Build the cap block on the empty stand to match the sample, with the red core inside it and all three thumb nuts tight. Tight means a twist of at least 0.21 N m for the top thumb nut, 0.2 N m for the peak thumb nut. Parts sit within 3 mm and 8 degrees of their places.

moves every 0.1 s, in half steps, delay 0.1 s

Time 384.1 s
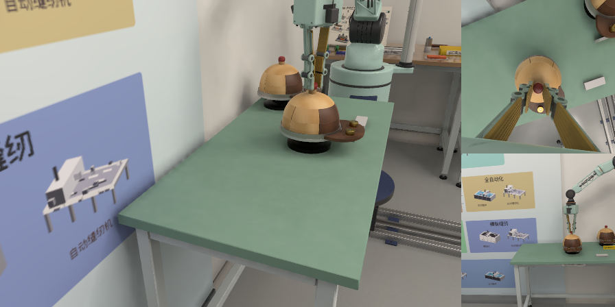C525 R560572535500600500584500555026e609427624

R496498502500578500500
R497498500500578500500
R497498500502580501500
R497498500502570501500
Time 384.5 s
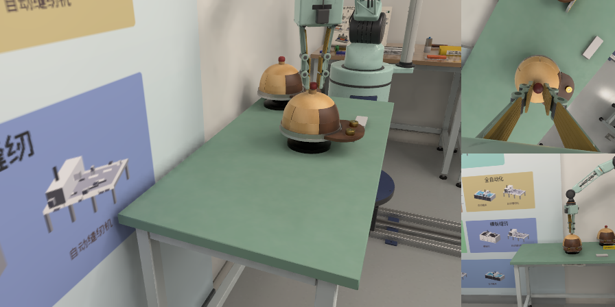C525 R560572535500600500600500497026e609427624

R497498500500538500500
hold
hold
R499498502500500500510
hold
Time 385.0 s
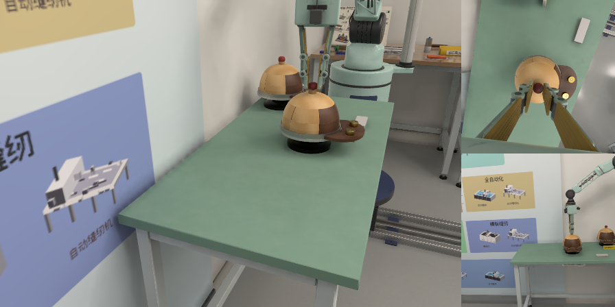C525 R560572535500600500596500472026e609427624

hold
hold
hold
R500500500500492500500
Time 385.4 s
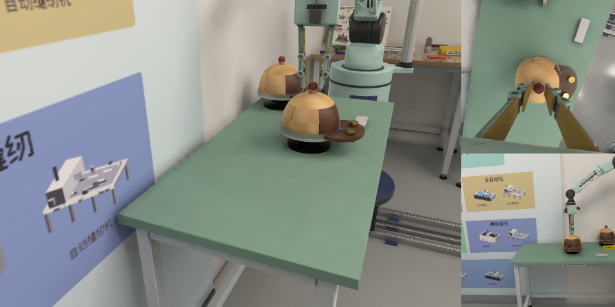C525 R559571535500600500596500472036e609427624

R500502500500480500500
R500502500500458500500
R500500500500436500500
R500500500499424502500
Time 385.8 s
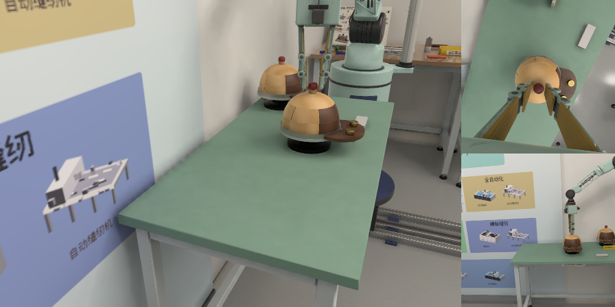C525 R559572535500600500599500489036e609427624

R500500500499422502500
R500500500500422500500
R500500500501422498500
R500500500500422500500
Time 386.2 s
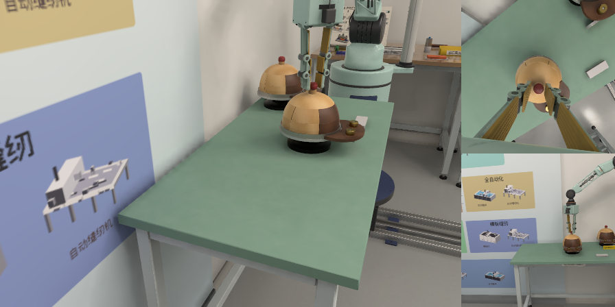C525 R559572535500600500588500547036e609427624

R500500500500424500500
R500500500500424500500
R500502500500422500500
R500500500500422500500
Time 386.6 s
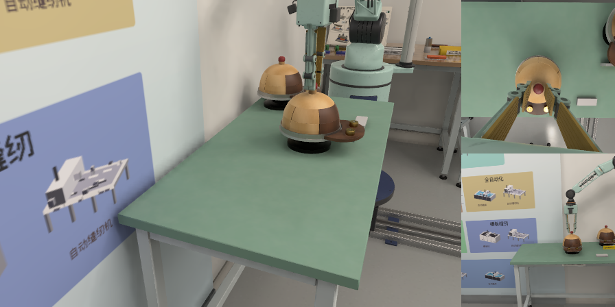C525 R559572535500600500546500589036e609427624

R500498500500422500500
R500500500500422500500
R500500500500422500500
R500500500500422500500
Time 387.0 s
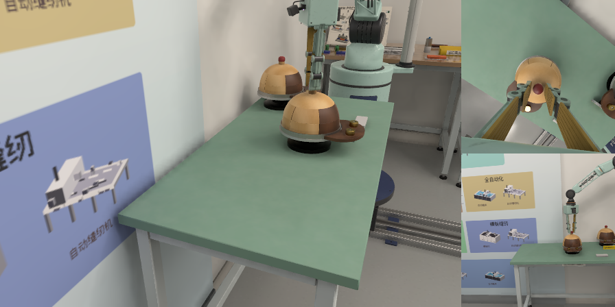C525 R560572535500600500487500599036e609427624

R500500500500424500500
R500500500500424500500
R500500500500422500500
R500500500500422500500
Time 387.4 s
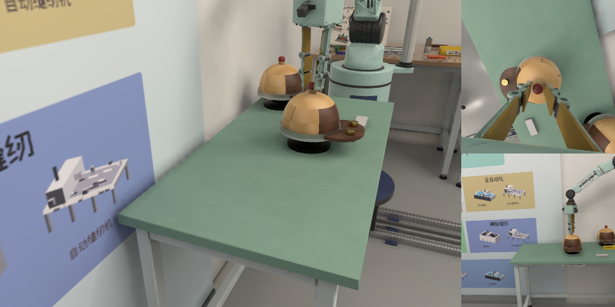C525 R559572535500600500433500574036e609427624

R500500500500422500500
R500500500500422500500
R500500500500422500500
R500500500500422500500
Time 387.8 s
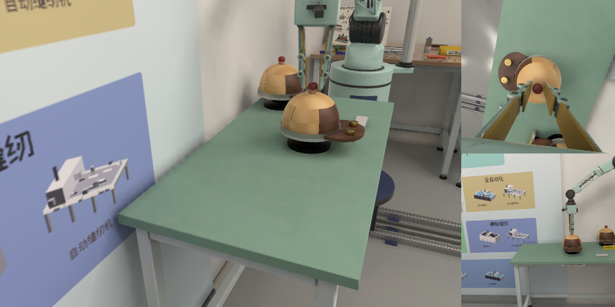C525 R560572535500600500403500522036e609427624

R500500500500422500500
R500500500499422502500
R500500500499424502500
R500500500500422500500
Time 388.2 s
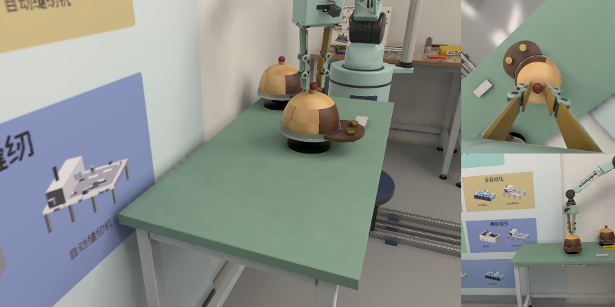C525 R559572535500600500407500463036e609427624

R500500500500422500500
R500500500500424500500
R500498500500424500500
R500500500500422500500
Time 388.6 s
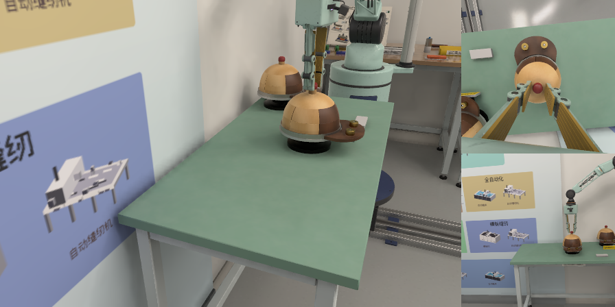C525 R559572535500600500445500417036e609427624

R500500500500422500500
R500500500500422500500
R500500500500422500500
R500500500500422500500
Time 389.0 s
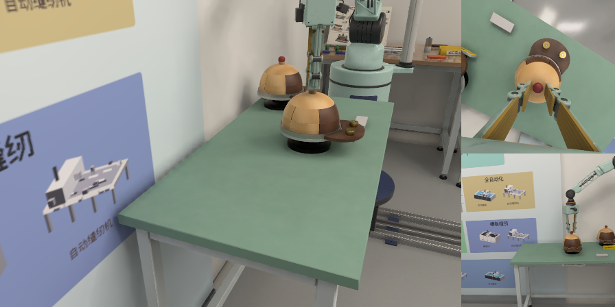C525 R559572535500600500502500400036e609427624

R500500500500424500500
R500500500500422500500
R500500500500426500500
R500500500500454500500
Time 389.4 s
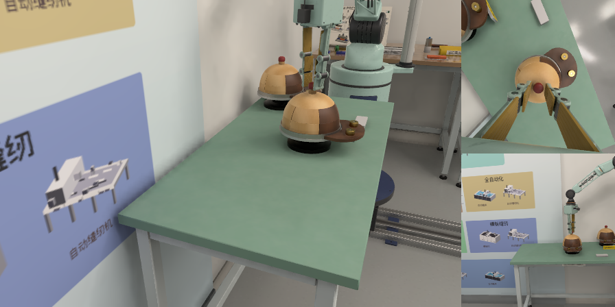C525 R559572535500600500559500419036e609427624

R500500500500484500500
hold
R500500500500502500463
hold
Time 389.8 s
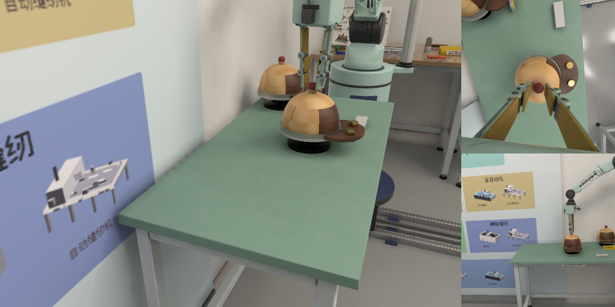C525 R559572535500600500575500434036e609427624

hold
hold
hold
hold
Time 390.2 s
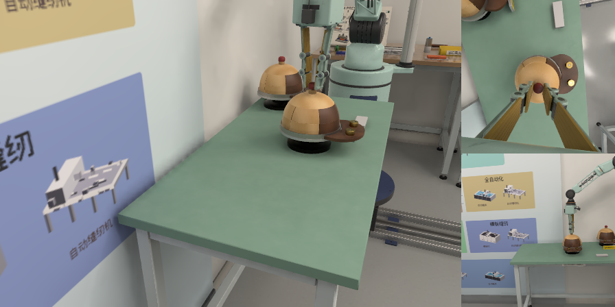C525 R560572535500600500575500433026e609427624

R499500502500534500500
R499500502500568500500
R500500500500580500500
R500500500500580500500
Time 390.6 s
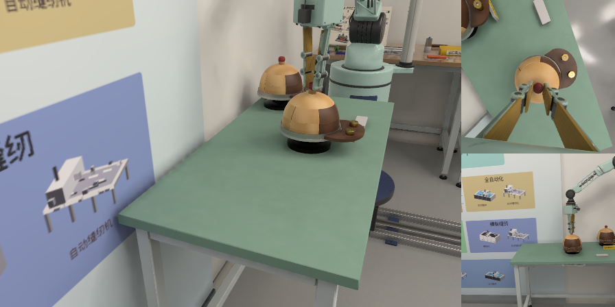C525 R560572535500600500549500413026e609427624

R500500500500580500500
R498500499500580500500
R498500499500578500500
R498500499500578500500
